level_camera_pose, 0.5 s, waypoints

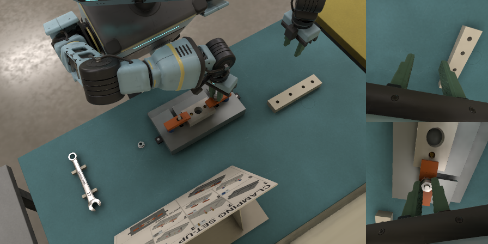R 50 909 531, 0 100 0, -81 0 59, 16. L 306 870 681, 0 100 0, 53 0 -85, 42. Base. Camera 1002, -6 90 43, 100 6 0
R512727383500600500419500559016 L576718420500600500553500415042 B500500500

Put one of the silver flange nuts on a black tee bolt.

R512727383500600500400500492031
